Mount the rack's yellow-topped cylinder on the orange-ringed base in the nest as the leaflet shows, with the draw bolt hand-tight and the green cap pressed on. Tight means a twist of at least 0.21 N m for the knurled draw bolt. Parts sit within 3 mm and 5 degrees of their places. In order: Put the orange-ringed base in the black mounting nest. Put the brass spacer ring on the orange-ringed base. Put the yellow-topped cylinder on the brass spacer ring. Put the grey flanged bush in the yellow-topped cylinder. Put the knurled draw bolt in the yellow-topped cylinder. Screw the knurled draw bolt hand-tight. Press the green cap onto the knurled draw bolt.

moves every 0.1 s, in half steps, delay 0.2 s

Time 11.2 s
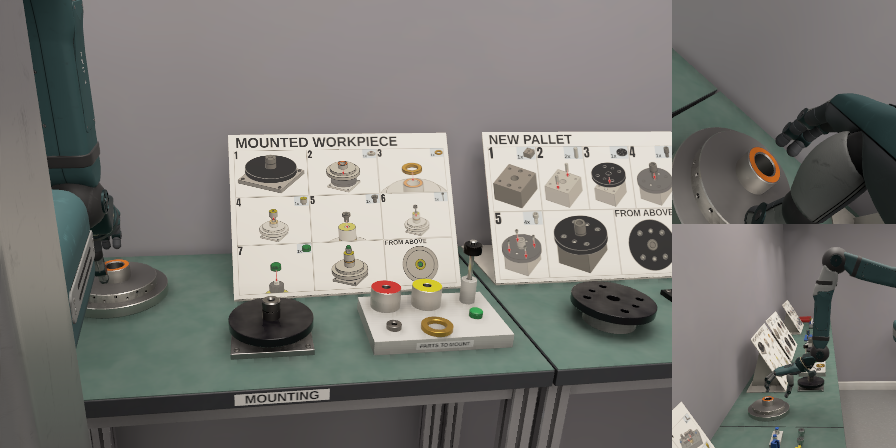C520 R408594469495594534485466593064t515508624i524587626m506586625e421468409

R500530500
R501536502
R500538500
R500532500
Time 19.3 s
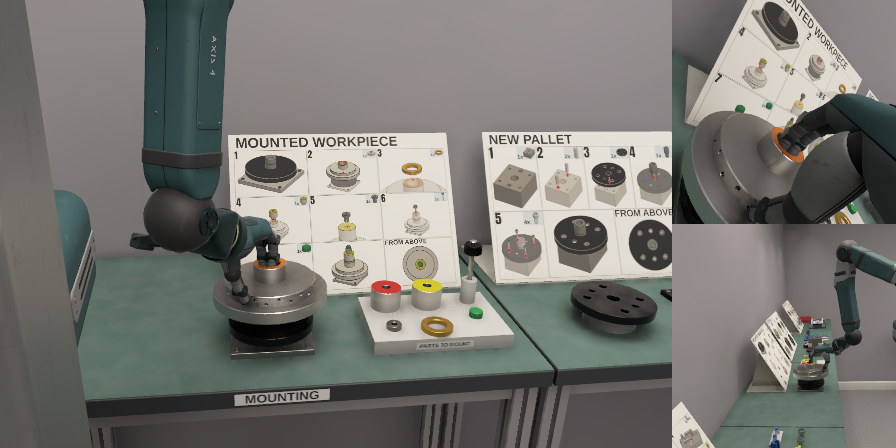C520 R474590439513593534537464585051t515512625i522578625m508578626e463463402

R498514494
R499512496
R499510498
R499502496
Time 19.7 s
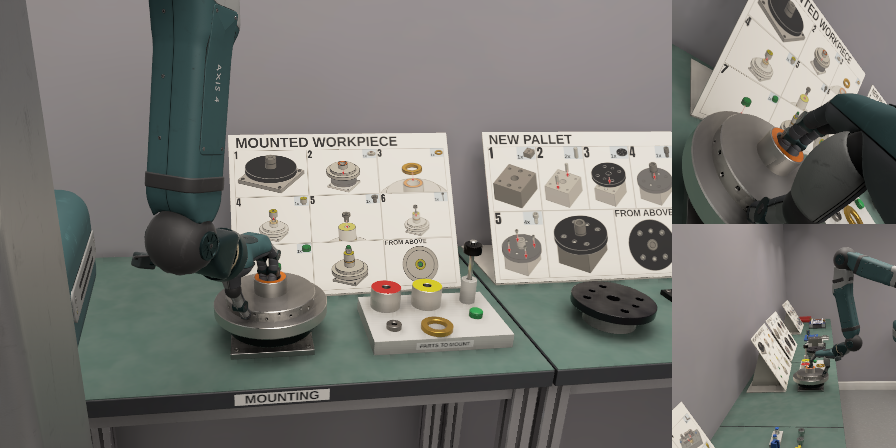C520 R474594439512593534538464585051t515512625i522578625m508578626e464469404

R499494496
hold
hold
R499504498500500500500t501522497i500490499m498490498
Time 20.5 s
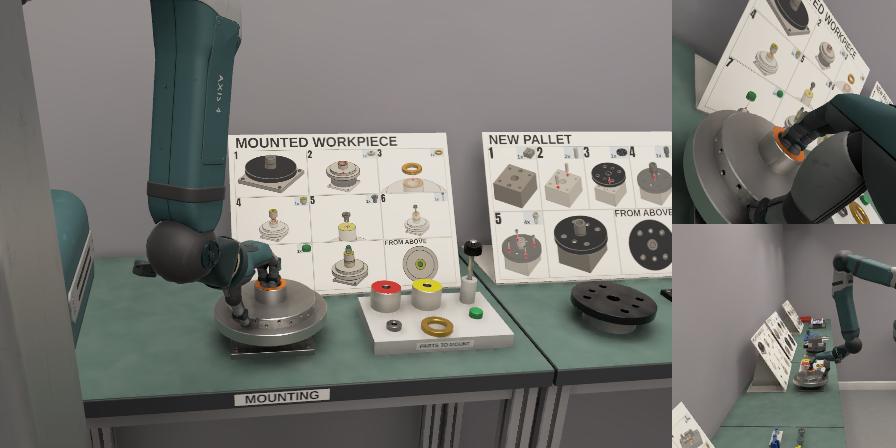C520 R474596439512593534538464585055t515510624i522579625m509580626e464470405

R499502498t500492500i501511500m499509499
R499500498t500494500i502505500m498504499
R499494498i501499500m498500500
R499480498t500498500i501497500m499498500
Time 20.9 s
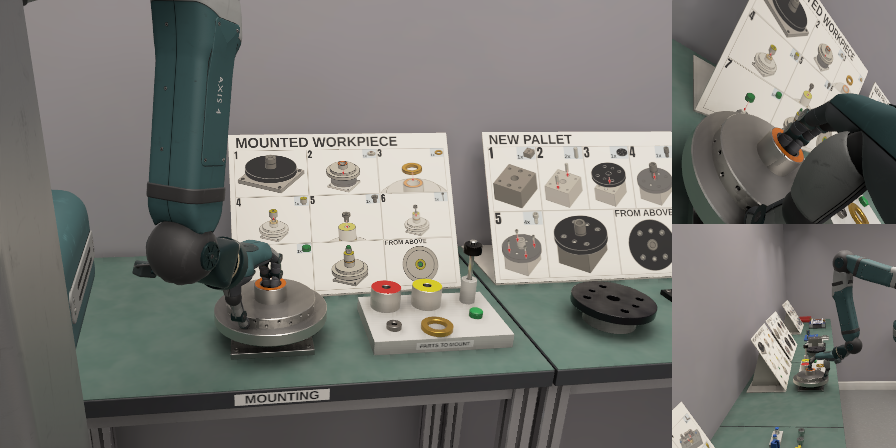C520 R474596439512593534538464585069t515505624i523590626m508589625e464470405

R499466498t500509500m499496500
R499464496t501522499i500493500m500491499
R499468498t501531497i499488500m500487498
R500480500t500496500i500501500m500502500
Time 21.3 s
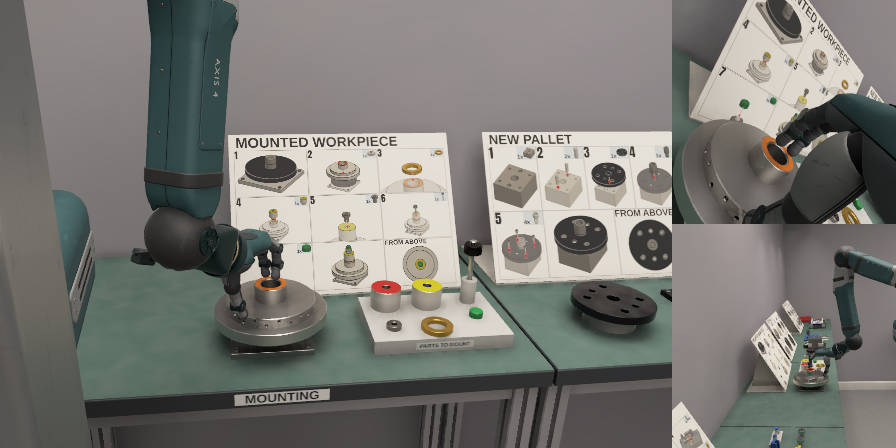C520 R474590439512593534538464585059t516511625i524586626m506584625e463463402

Rm500507501
Rt499481501
hold
hold
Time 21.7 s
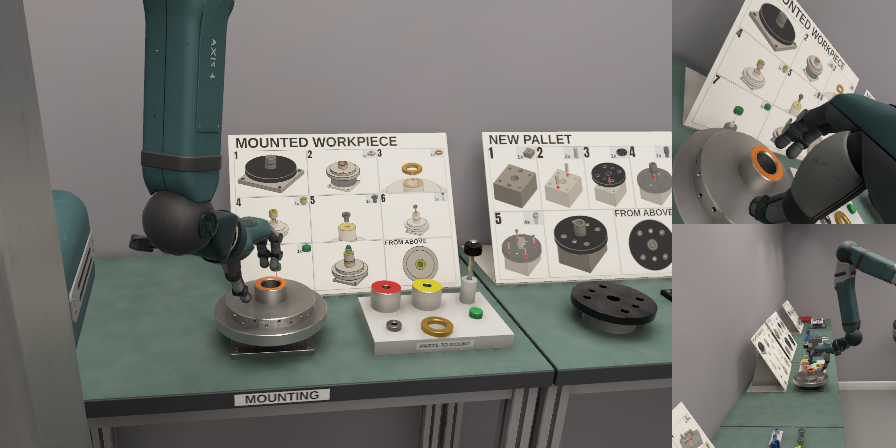C520 R474587439512593534538464585061t515510625i524586626m506586625e462461401

hold
hold
R501502502
hold
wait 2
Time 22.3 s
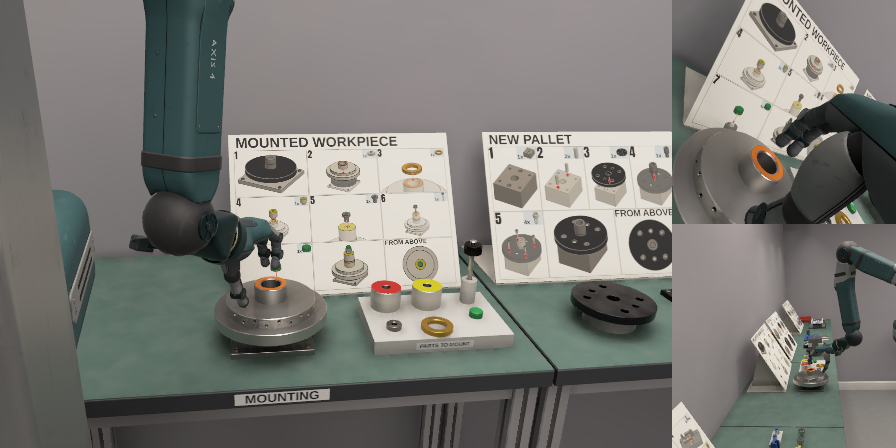C520 R474588439512593534538464585064t515508624i524587626m506586625e462461401

Rt500499500i500501500m500499500
Rt500495501i498506501m499488496
Rt500488500i495513500m498469482
Rt500484499i494515499m499463463
Rt500485498i493512497m501471460
Rm501486470
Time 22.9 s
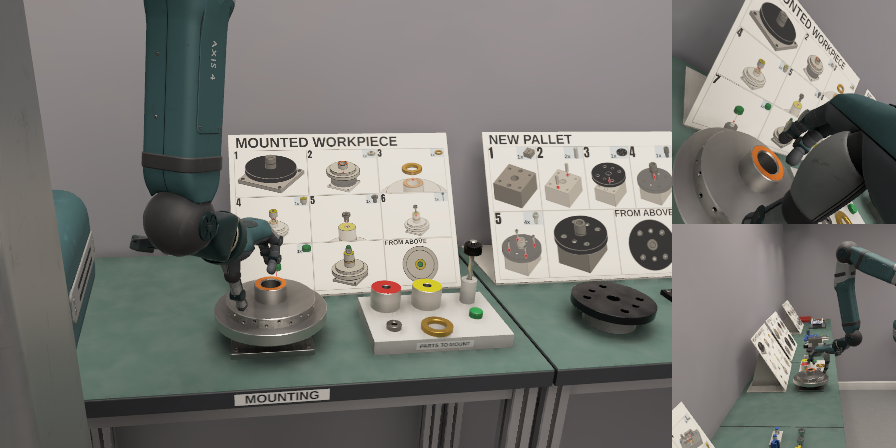C520 R474588439512593534538464585067t515494624i519602625m505551599e462461401

Ri498502499
Rm500498493
Rm500500495
R513496500500504500500t500512502i500488501
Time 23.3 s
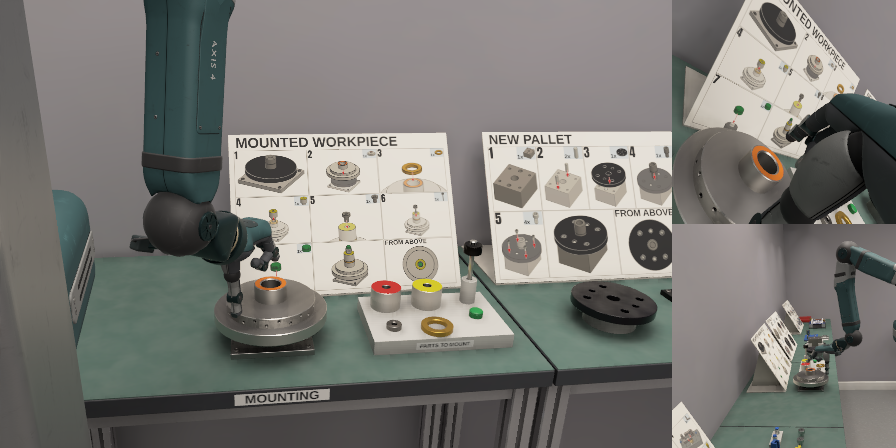C520 R474588439512593534538464585070t515488623i515602625m506543578e462461401

R534488501499510504500
R560486503497518510500t500513501i500488499
R580492504496524514500t500509497i500491491
R590500503498528518500t500509492i500494491
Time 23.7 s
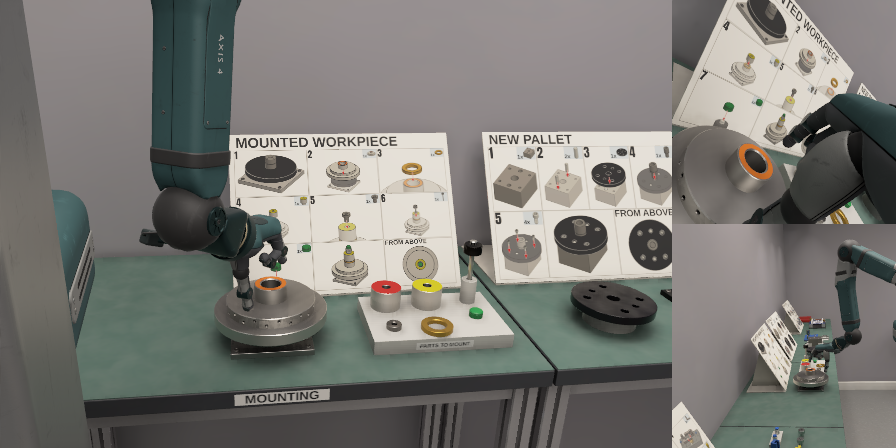C520 R481586439512594533545466582053t515499625i515590626m506544574e466458397

R594504503498530518500t500508489i500497492
R596508503498530520500t500503494i500499495
R598512502498530520500t500502496i500500499
R600514501498530518500t500505499i500495498m500500499
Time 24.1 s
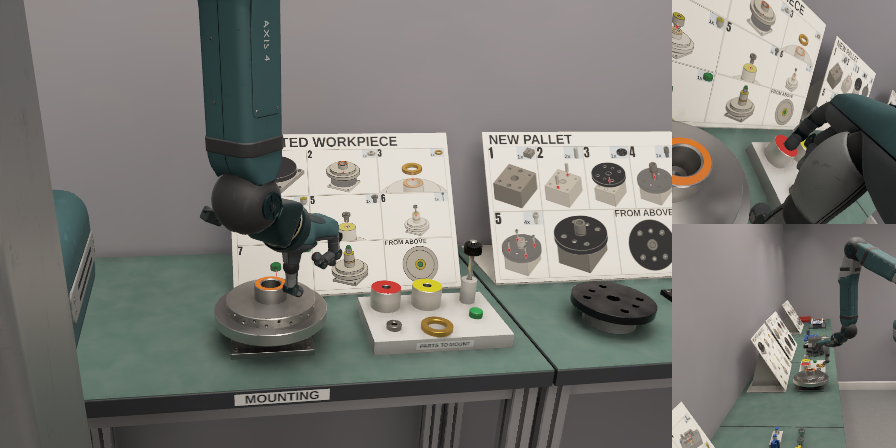C520 R503587441504596529569477568039t515510616i516583615m506544574e474457392

R604516500498530518500t500502497i500499499m501500500
R604518502500530519500t500503499i500497499
R604520502500530519500t500499498i500502499m500500501
R602524501500528519500
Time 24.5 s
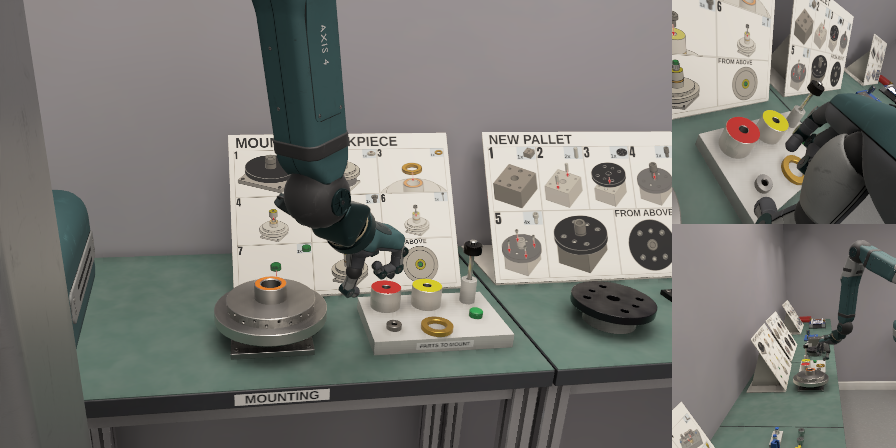C520 R524591442496596528585489551034t515513614i516581614m507544574e483461388

R596526503501526516500
R578528505502520512500t500499500
R554528504500512506500
R532522502501506502500
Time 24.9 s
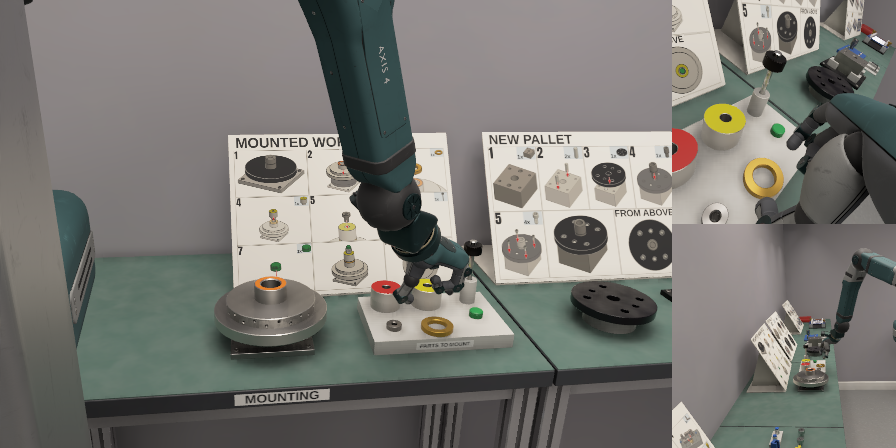C520 R542597444489595530594499535036t515512613i516582613m506544575e491470386

hold
hold
R501498497500500500500
hold
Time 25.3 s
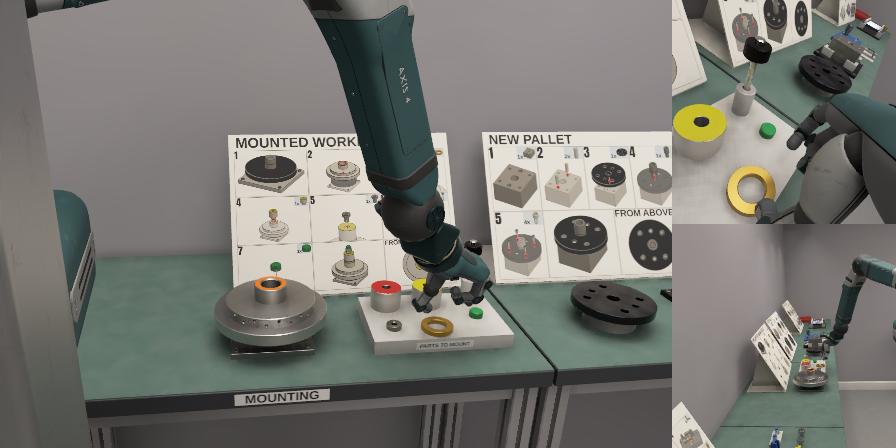C520 R545599444489595530594500534037t515511613i516582613m506544575e493474386

hold
R495514504500498500500
R488530508
R487538513500496500500
